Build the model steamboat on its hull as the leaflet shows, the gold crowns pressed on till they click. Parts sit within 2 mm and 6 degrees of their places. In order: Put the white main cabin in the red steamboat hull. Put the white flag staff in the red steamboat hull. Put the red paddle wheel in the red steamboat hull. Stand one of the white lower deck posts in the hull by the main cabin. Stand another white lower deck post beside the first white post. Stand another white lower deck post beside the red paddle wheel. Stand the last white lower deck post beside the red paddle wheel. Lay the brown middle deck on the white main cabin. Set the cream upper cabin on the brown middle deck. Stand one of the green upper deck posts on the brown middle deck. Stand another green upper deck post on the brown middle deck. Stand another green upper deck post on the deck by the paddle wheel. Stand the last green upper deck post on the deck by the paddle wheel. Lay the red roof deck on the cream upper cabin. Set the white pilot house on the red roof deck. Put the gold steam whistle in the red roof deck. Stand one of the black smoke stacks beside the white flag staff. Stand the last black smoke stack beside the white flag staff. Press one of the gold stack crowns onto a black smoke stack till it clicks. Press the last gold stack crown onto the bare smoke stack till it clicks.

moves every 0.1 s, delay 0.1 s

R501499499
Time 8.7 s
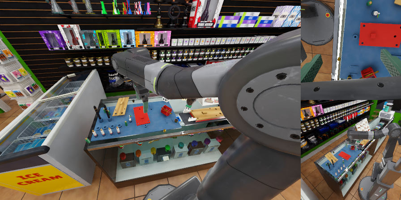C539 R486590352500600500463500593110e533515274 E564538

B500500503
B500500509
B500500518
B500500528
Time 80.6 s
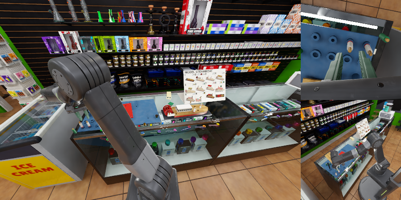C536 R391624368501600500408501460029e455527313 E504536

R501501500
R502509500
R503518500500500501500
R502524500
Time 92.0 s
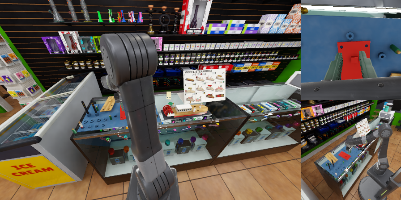C536 R452620386500600500404500473030e486517311 E504536

R444499485500502501500
R445499485500502501500
R445499484500503501500
R445499485500503501500
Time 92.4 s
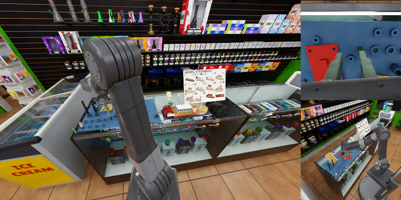C536 R428620379501600500403501477030e477519312 E504536

R445499485500502501500
R445499485500502501500
R445499484500503501500
R446499484499503501500
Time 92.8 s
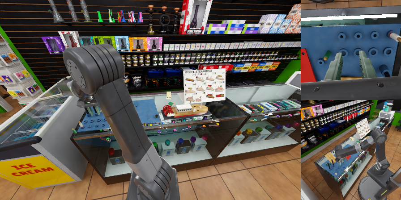C536 R404620373500600500402500481030e466522313 E504536

R450500485499502501500
R456502487500502501500
R468506491
R480508494
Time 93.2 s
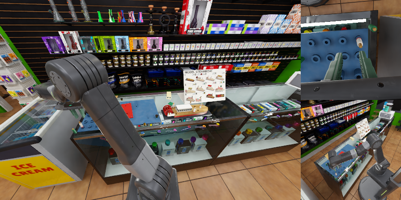C536 R384620367500600500401500484030e453528313 E504536

R491506497
hold
hold
hold
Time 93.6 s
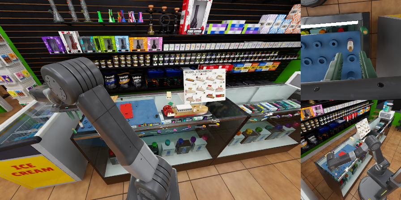C536 R380623366500600500401500484030e449531314 E504536

hold
hold
R502499500
hold
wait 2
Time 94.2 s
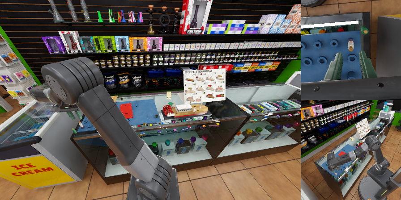C536 R380622366500600500401500484030e449530314 E504536

R501510499500501500500
R501521499500501499500
R501528499
R501528500
R501523500
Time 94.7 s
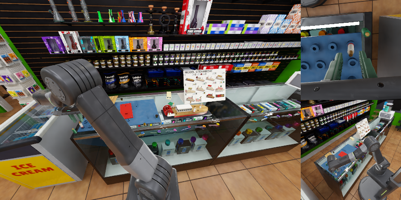C536 R380630366501600500401501485030e447532315 E504536

R502516499
R501509499
hold
hold
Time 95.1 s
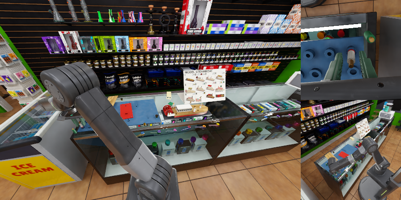C536 R380638366501600500401501485030e444534316 E504536

R501498500500500500476
hold
hold
hold
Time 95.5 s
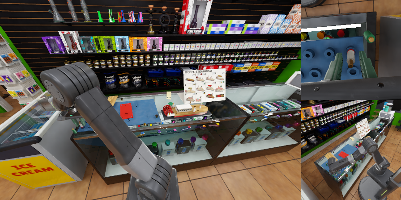C536 R380638366501600500401501485030e444534316 E504536

R501500499
hold
R501499499
R501494499
R501489500
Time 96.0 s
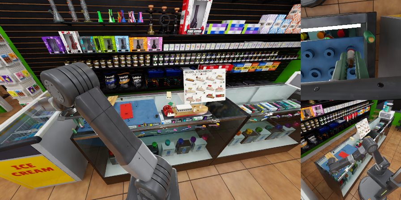C536 R380638366501600500401501485012e444534316 E504536

R501485500
R501485500
R501491499
hold
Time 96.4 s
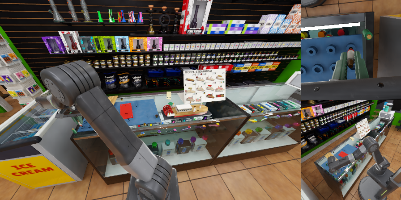C536 R380632366501600500401500485012e446533315 E504536

R501499500
R501499500
R503498500
R510493501
R520488503500501501500
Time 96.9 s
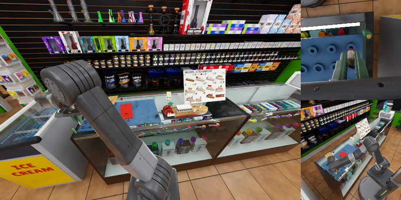C536 R380632366501600500401501485012e446533315 E504536

R535487505500502501500
R547489507500502500500
R554491508500502499500
R556492509500502499500
